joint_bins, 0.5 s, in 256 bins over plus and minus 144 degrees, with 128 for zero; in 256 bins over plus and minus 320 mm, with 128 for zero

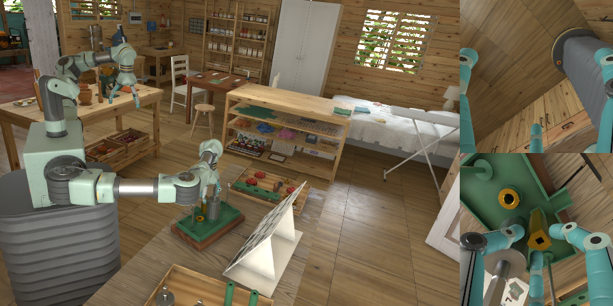R joints 89 22 -84 79 -130 116 145, 568 -104 137, -1 1 -100, 59 81 0, 36, tips 0 -25 146, 23 13 147, -22 13 146. L joints -2 122 27 100 -102 133 -90, 328 440 413, 0 0 -100, 44 -90 0, 142, tips 0 82 147, 71 -41 147, -71 -41 147. Torso joints 428. Base. Camera 108 -1144 910, 42 80 -43, 90 -42 10

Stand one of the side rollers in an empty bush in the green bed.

138 128 127 126 132 135 122 64 128 128 128 128 128 128 128 128 128 128 128 128 128 128 128 128 255 128 128 128 128 128 128 128 128 128 128 128 128 128
